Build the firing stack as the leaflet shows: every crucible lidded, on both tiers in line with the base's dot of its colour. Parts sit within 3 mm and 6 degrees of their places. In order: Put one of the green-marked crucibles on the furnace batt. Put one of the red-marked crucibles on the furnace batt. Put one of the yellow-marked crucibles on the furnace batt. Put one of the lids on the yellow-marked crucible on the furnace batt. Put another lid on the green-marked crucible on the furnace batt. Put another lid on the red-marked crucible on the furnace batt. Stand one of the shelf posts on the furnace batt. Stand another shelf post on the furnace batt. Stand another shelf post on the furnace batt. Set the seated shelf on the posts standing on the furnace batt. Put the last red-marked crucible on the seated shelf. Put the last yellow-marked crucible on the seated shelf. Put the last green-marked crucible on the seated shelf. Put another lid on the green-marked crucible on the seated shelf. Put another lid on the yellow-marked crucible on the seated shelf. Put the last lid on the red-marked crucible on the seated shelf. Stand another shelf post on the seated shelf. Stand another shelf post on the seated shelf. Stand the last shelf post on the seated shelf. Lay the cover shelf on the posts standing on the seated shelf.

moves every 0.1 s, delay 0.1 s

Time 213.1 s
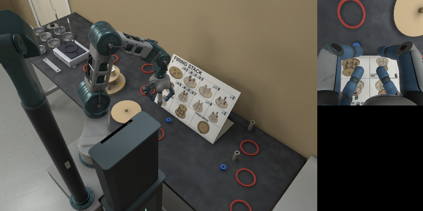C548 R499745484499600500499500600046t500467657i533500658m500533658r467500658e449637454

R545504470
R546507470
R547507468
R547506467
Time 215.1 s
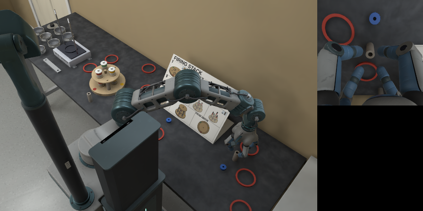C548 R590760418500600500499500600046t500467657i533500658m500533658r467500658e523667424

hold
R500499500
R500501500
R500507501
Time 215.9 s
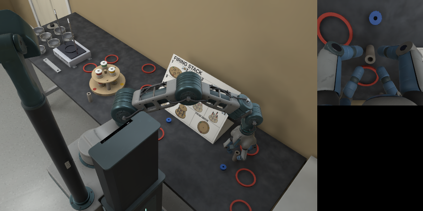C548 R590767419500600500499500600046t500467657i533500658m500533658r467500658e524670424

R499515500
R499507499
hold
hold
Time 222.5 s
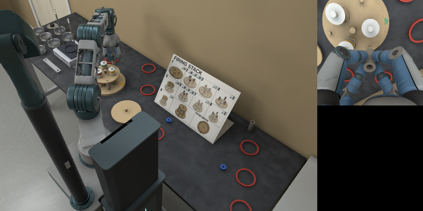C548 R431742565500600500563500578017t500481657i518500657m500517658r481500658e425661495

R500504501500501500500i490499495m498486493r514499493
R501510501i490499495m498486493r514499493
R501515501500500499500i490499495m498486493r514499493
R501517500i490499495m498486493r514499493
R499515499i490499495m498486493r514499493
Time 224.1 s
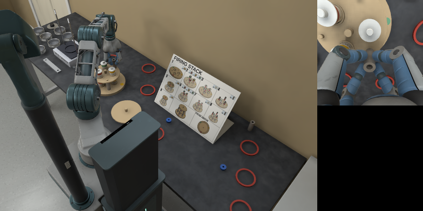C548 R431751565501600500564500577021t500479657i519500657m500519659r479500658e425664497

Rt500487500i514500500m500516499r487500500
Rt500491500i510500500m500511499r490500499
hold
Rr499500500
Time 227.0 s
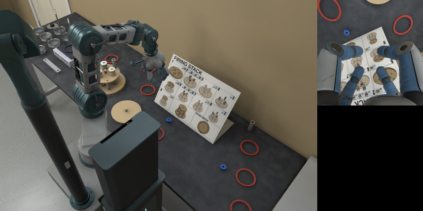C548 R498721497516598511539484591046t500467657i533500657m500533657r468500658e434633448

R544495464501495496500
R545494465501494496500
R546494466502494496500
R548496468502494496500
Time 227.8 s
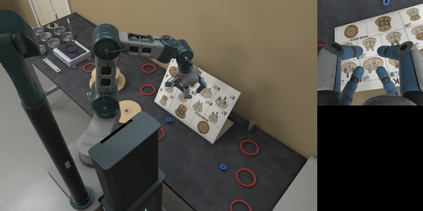C548 R535717470523596518521477595046t500467657i533500657m500533657r468500658e455634443

R548500473502494496500
R548502475502494496500
R549505476502495496500
R551508475502495496500
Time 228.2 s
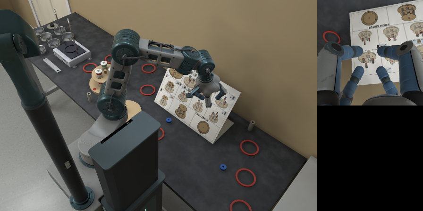C548 R558717457526594523510473596046t500467657i533500657m500533657r468500658e472636438

R552512477502495496500
R551514481502495496500
R549517486502495496500
R548521491501496497500
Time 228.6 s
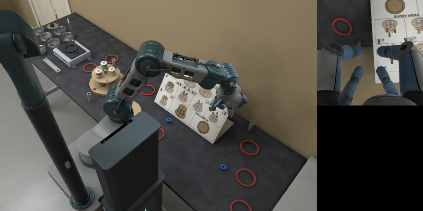C548 R579722448528592527502471596046t500467657i533500657m500533657r468500658e493643430

R547526497501497497500
R544531504501498497500
R539536511501499498500
R534541517
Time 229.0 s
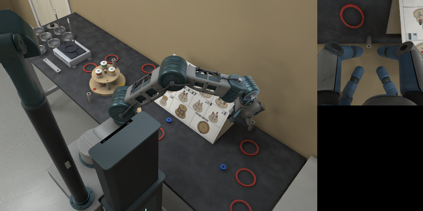C548 R597730445529591530496470595046t500467657i533500657m500533657r468500658e512655425

R527544522501500498500
R520546526
R513541525
R508532521
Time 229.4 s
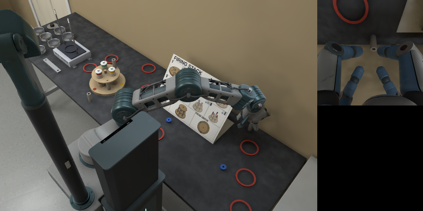C548 R611750454530590531494469595046t500467657i533500657m500533657r468500658e525669427

R504519513
R500508506
hold
hold
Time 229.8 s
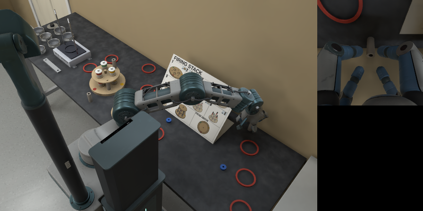C548 R614760459531590531494469595046t500467657i533500657m500533657r468500658e528676430

R500500501
R503503504
R508507510
R510515512
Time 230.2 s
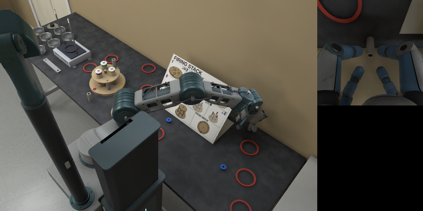C548 R614760460531590531494469595046t500467657i533500657m500533657r468500658e528676430

R510521510500500500500
R506523506
R503521502500500500500
R501515500
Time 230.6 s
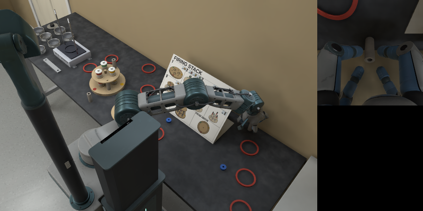C548 R618768464530590531494469595046t500467657i533500657m500533657r468500658e532685431

R500507500
hold
hold
hold
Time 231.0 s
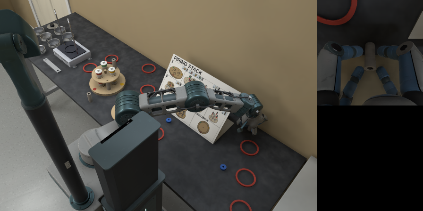C548 R618772464531590531494469595046t500467657i533500657m500533657r468500658e533688431

Rt500504500i496500500m500495500r506500500
hold
Rt500504500i496500500
Rt500505500i496500500m500495500r506500500
Ri496500500m500495500r506500500
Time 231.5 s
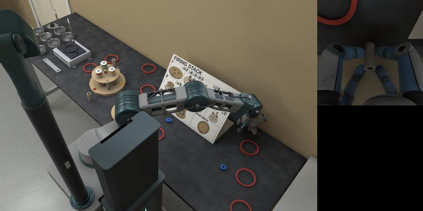C548 R618772464531590531494469595039t500471657i529500657m500529657r473500658e533688431

Rt500505500i496500500r506500500
Rt500505500i496500500m500495500r506500500
Rt500505500i496500500m500495500r506500500
Rt500505500i496500500m500495500r506500499
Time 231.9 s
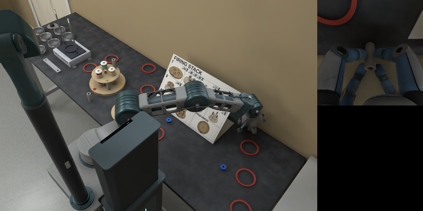C548 R618772464531590531494469595027t500477657i524500657m500523657r480500658e533688431

Rt500505500i496500500m500495500r506500499
Rt500502500i496500500m500495500r503500500
Rt500502499i498500499m500497499r503500499
Rt500504497i493500497m500493496r508500496
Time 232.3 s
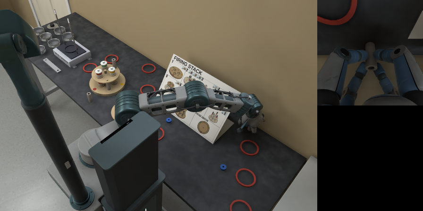C548 R618772464531590531494469595020t500480658i522500658m500520658r483500658e533688431

Rt500508496i489500494m500488493r513500493
R500495501t500507496i490500495m500490494r511500494
R499487501m500491496
R498474500t500506497
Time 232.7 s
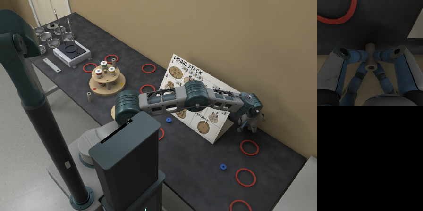C548 R618771465531590531494469595018t500481657i521500657m500518657r485500657e533687431

R497461497
R494452494m500490496
R490448491t500507497i489500495m500489495r511500494
R486446489
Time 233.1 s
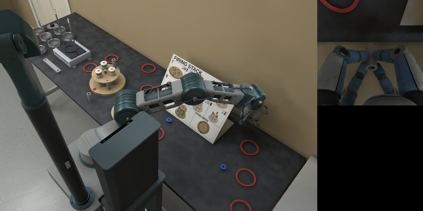C548 R616754463531590531494469595018t500481657i521500657m500518657r485500657e529677431

R484448487
R482449487
R480450487
R474452489499500501500
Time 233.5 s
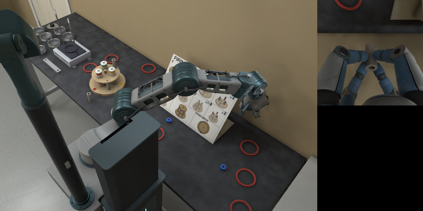C548 R610734458531590531495469595018t500482657i521500657m500518657r485500657e521663429

R467455493499501502500
R460460499
R454466502
R450474506499501501500
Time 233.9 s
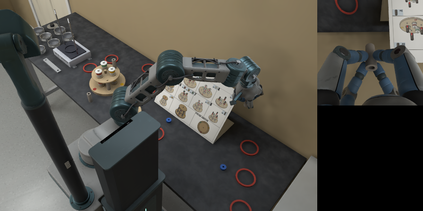C548 R595714455531590530496470595018t500482657i521500657m500518657r485500657e508650429

R447482512499501502500
R447488516499501502500
R448493518499501502500
R448497520499501502500
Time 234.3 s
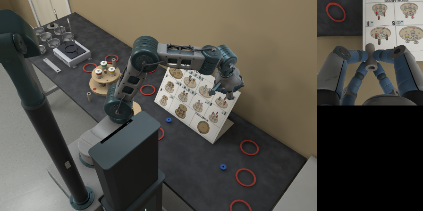C548 R573706460531591529498470596018t500482657i521500657m500518657r485500657e486639434

R448500522499501502500
R448502523499501502500
R447502524499501502500
R447503525499501501500
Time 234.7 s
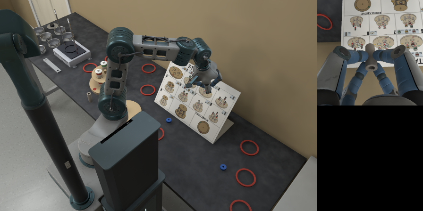C548 R551707470529591528500471596018t500482656i521500657m500518657r485500657e465634440

R447505525498502501500
R447506525
R448506523499501502500
R449508523499501502500
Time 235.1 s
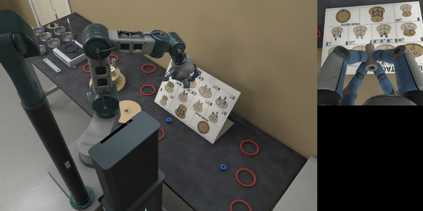C548 R528709480530592526502472596018t500482656i521500657m500518657r485500657e445633443

R450509524499501501500
R449509525499501501500
R449508523499501501500
R450506522499501501500t500506498r511499495
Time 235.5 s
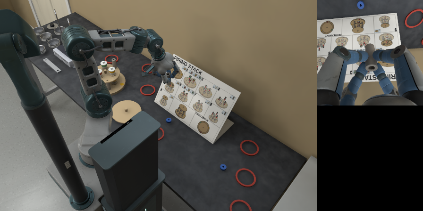C548 R507713490529593524505473596018t500482656i521500657m500518657r485500657e429633441

R450504524499502502500i488499494r511499495
R450505526
R451507527499501501500
R451508527499501501500
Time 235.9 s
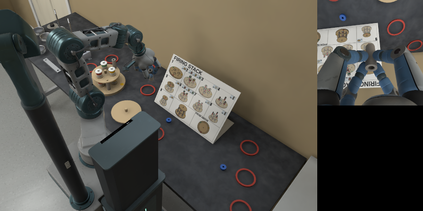C548 R485715500528593523507475596018t500482657i520500657m500518657r484500657e419633437

R451507528499501501500
R451507529499501501500
R452508529499501501500
R452509530500501501500
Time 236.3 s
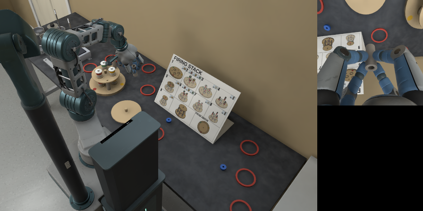C548 R464718512527594521509476597018t500482657i520500657m500518657r484500657e415633439

R452509531500501501500
R452508532500501501500
R453507533500501501500
R454507534
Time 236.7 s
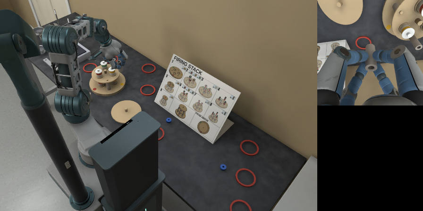C548 R444722525526595519512477597018t500482657i520500657m500518657r484500657e412634447

R454507534500500501500t500506497i489499495r511499495
R454507533500500501500
R456507533500501501500
R457509533
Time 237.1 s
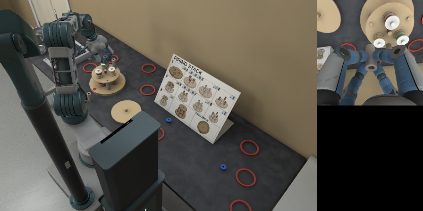C548 R424725540526595518513478597018t500482657i520500657m500518657r484500657e407638460

R457512533i489499495r511499494
R461518531
R467526527
R476529520
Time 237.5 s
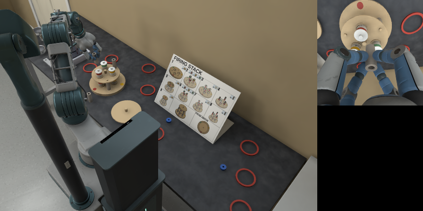C548 R407731553526595517514479597018t500482657i520500657m500518657r484500657e399647473

R487525511
R496517505
hold
R500501500
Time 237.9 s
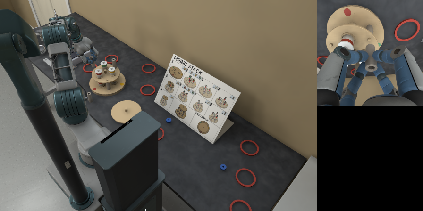C548 R402740557526595518513478597018t500482657i520500657m500518657r484500657e395654480

hold
hold
R503506500500500503500
R505512500499500505500
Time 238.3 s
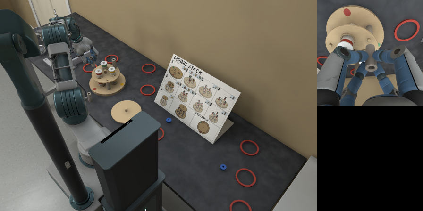C548 R401741557525595518513478597018t500482657i520500657m500518657r484500657e395654480

R505517499499500504500
R503520499500500503500
R501517500
R501511500
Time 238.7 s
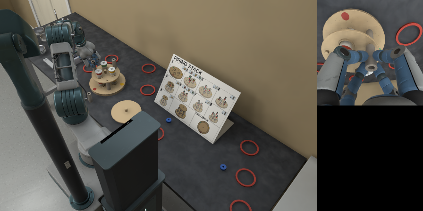C548 R403748557520596518515479597018t500482657i520500657m500518657r484500657e398654482

R500506500
hold
hold
R500501501
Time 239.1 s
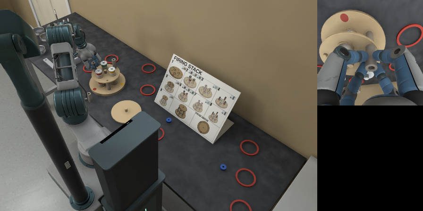C548 R403750557520596518515479597017t500482657i520500657m500518657r484500657e398655483

R500500500i489499495r511499495
Ri489499495r511499495
Ri489499495r511499495
Ri489499495r511499495
Rt500505498i491499496m500491496r509499496
Rt500502499i496500498m500496498r504500498
Rt500499500i501500500m500501500r499500500
Rt500497500i503500500m500503500r497500500
Rt500495500i505500500m500505500r495500500
Rt500487500i514500500m500513500r484500500
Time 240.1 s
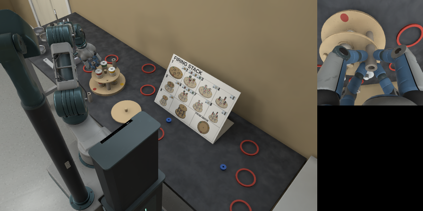C548 R403750557520596518515479597022t500480657i522500657m500520657r482500657e398655482

Ri511500500
Ri506500500m500509500r489500500
hold
Ri500500501
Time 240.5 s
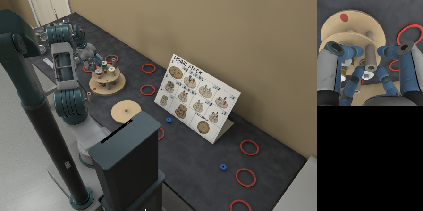C548 R403751557520596518515479597046t500468657i532500657m500532657r468500657e398655483

hold
R500494500
R500487500
R500478499
R500471499
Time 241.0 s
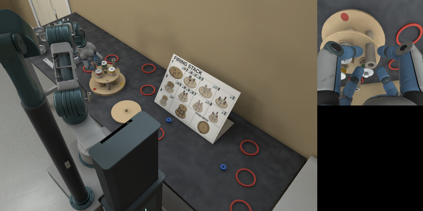C548 R403748557519596518515479597046t500467657i533500658m500533657r468500657e398654482

R499474492499500500500
R499483484498499501500
R498495471497497502500
R497504459495496504500
